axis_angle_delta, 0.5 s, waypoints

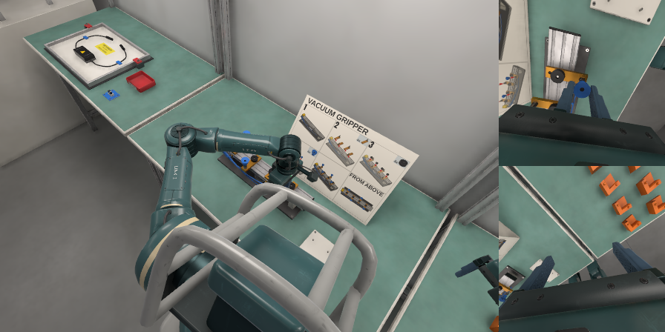R 386 -350 276, 0 0 -100, -55 -83 0, 110. L 448 185 127, 0 -1 -100, -99 11 0, 28. Base. Camera -25 -32 923, 48 37 -80, 61 -79 0

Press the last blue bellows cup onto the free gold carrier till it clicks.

right position: 0.0 0.0 0.0
left position: 0.1 0.1 -0.2; gripper: 0.0
base: 0.0 0.0 0.0
